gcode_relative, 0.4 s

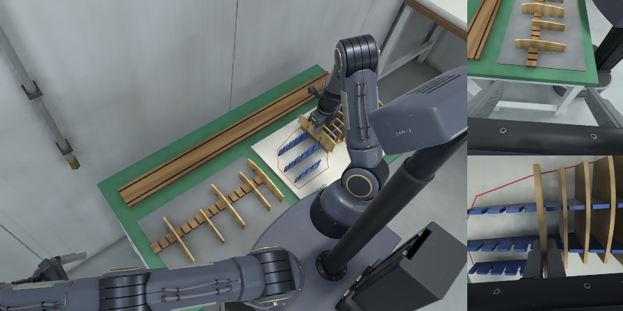R 331 -408 108, 0 0 -100, -10 -99 0, 5. L 395 510 211, -9 -76 -64, -99 11 0, 110. Base. Camera -22 465 1191, 37 -42 -83, -69 -72 5

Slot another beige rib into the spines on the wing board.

T1 G91 G1 X-0.3 Y1.1 Z-9.3 A0.1 B0.2 C-0.2 S0.2
